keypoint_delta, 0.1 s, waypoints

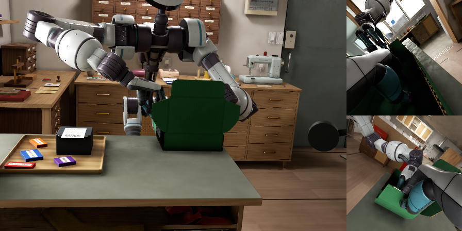R -48 374 1512, 28 96 4, 95 -29 14, 0, tips 21 44 151, 30 61 154, 7 62 153. L 33 463 1523, -36 92 -17, 92 37 8, 56, tips 22 -20 153, 30 -96 154, 6 -96 154. Base. Camera 1361, 1 24 97, 100 -6 0

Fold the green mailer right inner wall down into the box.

R511502501513496502512494502t503526489i498475486m500491495 L501509500488497499506502500t500493499i500506500m500503499 B500500500
